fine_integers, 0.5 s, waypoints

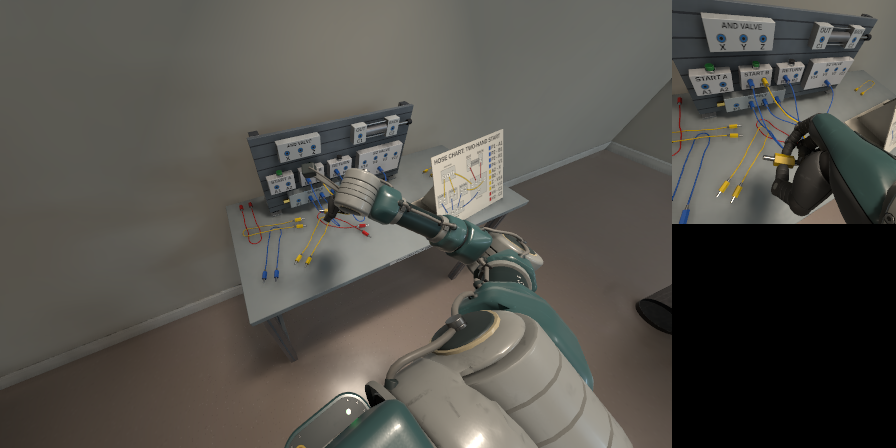R 496 -271 1004, 28 29 -91, 63 -77 -5, 3, tips 17 34 106, 20 58 107, 6 45 63, -10 43 56, -22 42 51. Base. Head -33 48. Camera 118 -48 1451, 56 -36 -74, -55 -84 0
49595,-27060,100380,-27434,-9593,-5502,265,1740,3358,10624,1951,5772,10707,617,4473,6258,-997,4280,5579,-2180,4184,5119,0,0,0,-5773,8363

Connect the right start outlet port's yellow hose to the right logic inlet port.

53457,-28632,104322,-29660,-2532,-5951,0,1814,4191,10121,1991,4984,10338,616,4474,6302,-1027,4237,5570,-2142,4182,5118,2,-1,5,-5770,8363
